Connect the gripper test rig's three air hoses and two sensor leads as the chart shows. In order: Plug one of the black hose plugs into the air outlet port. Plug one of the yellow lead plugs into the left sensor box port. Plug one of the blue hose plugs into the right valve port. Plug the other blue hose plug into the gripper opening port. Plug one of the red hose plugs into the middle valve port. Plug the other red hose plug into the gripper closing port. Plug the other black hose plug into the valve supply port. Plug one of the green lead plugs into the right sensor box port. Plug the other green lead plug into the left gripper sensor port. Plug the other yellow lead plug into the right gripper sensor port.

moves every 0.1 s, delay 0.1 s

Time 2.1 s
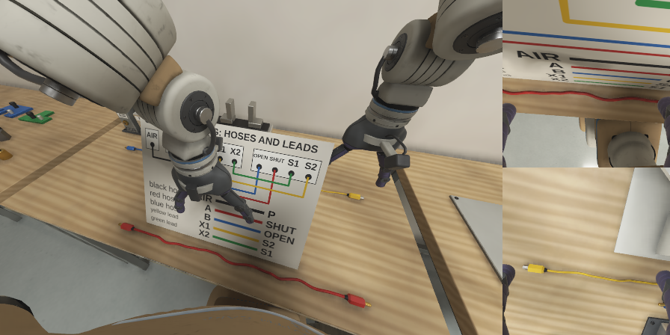C547 R558572308500600500401500515126t500426646i500574647e596490268 L485578289500600500599500485126t500575646i500426647e433494296

R500499499 L500499499
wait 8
R501498498t500501500i500499500
R509497496t500512500i500488500
R518496493
R525495491500504500500t500510499i500490499
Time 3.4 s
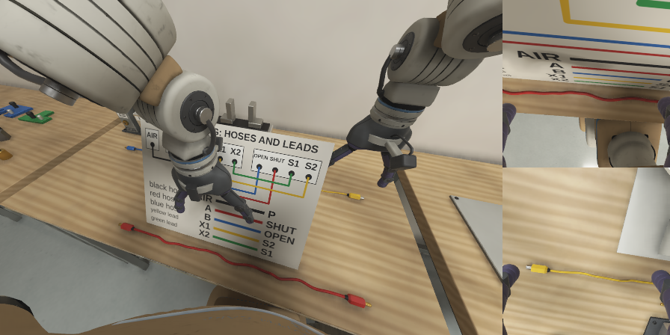C547 R561571307500600500401500515116t500433647i500566647e597490268 L485578289500600500599500485126t500575646i500426647e433494296

R527495491500509500500t500507499i500490499e518497486
R525495492500513500500t500506500i500489500e513494485
R521495492500515500500t500505500i500488500e511496488
R519495492500516499500t500506500i500488498
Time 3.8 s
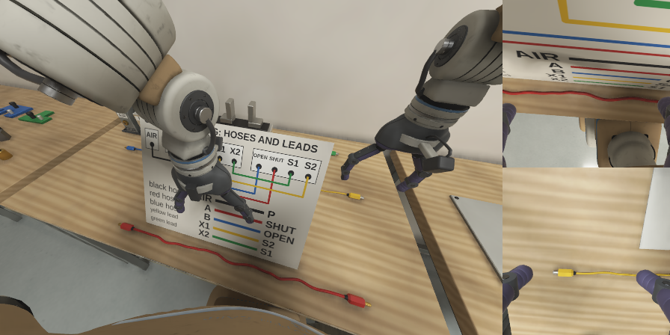C547 R571569304499600500404499529093t500443646i500553647e605488261 L485578289500600500599500485126t500575646i500426647e433494296

R520496493500517499500t500507500i500488494 L499499499
R520496493500516500500t500508500i500487488
R518496493500514500500t500508499i500488486
R511497495499509500500t500508496i500489490
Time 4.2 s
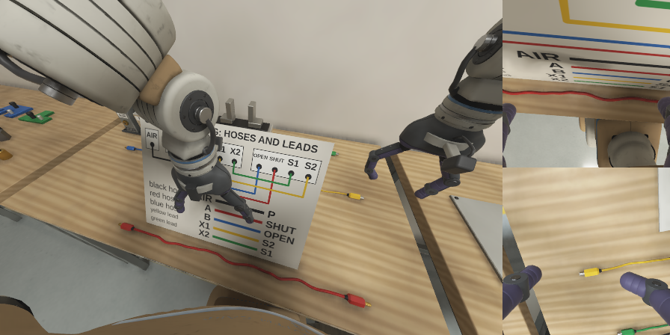C547 R580568301499600500414499551067t500452646i500536638e611489257 L485578289500600500599500485126t500575646i500426647e433494296

Rt500508492i500490495
Rt500509489i500492499
Rt500512488
Rt500510492
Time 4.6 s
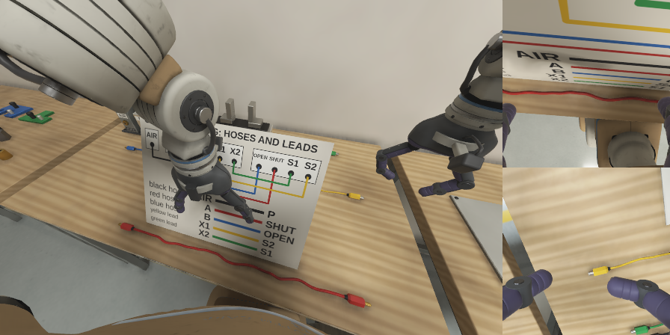C547 R582568301499600499417500555044t500464636i500524631e613489256 L485578289500600500599500485126t500575646i500426647e433494296

Rt500507496
R499498499t500505499
R498497498t500505500
hold
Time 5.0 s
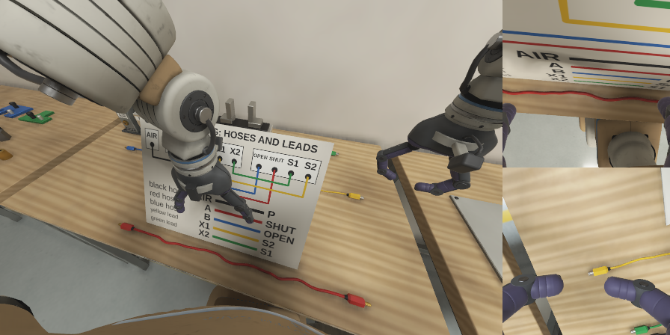C547 R582568301500600499417500555032t500474630i500523631e613489256 L485578289500600500599500485126t500575646i500426647e433494296

hold
hold
R499497499 L499497499
R499492499e503501506 L499492499e500500504
R499485499e506499509 L499486499e501497507
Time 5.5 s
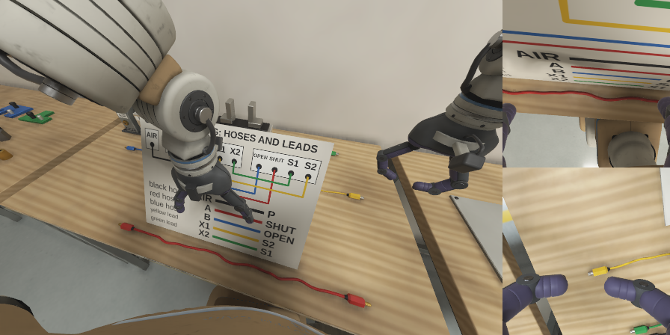C547 R582567300499600499417500555029t500477630i500523631e613489256 L485578289500600500599500485126t500575646i500426647e433494296

R500479499501500500500e505494509 L500480499e502491506
R500475499e501487506 L500475498e501487504
R499473498e498481503 L499473498e501485502
R498475499e496479502 L499475499e501484502
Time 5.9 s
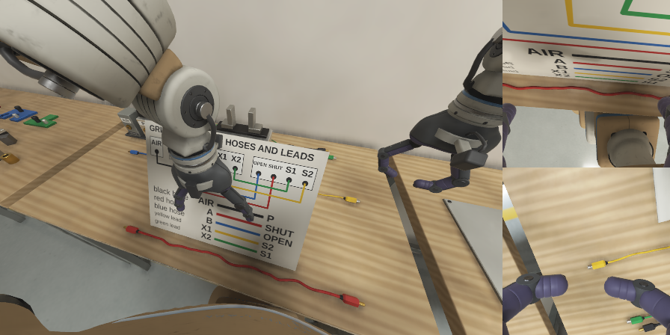C547 R582566301499600500417499555029t500477630i500523631e615493258 L486577290500600500599500485126t500575646i500426647e433497299

R499480499e497481503 L499480499e501485503
R499479499e497480503 L499480499e501485503
R499477499e497479502 L499478499e501484502
R499479498e498480502 L499479498e501484502
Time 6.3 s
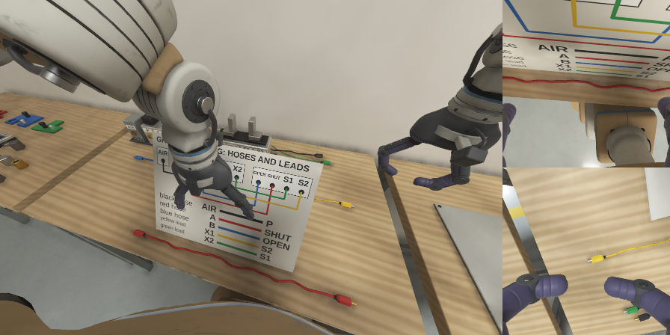C547 R582566302500600500417499555029t500477630i500523631e615493259 L486576291500600500599500485126t500575646i500426647e434499300

R499480498e498481502 L499479498e501485502
R499479499e498480502 L499479499e501485502
R499478499e497480502 L499479499e501484502
R499478499e498480502 L499479499e501483501
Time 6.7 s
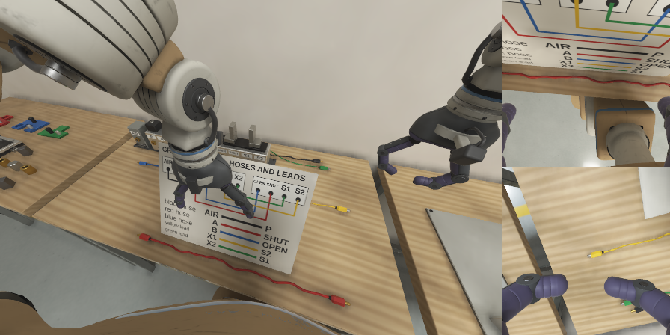C547 R582566302500600500417499555029t500477630i500523631e615492259 L486576291500600500599500485126t500575646i500426647e434500302

R499480499e498481503 L499480499e501482501
R499484499e499482504 L499484499e501483502
R499490499e499488503 L499490499e501489502
Re499495503
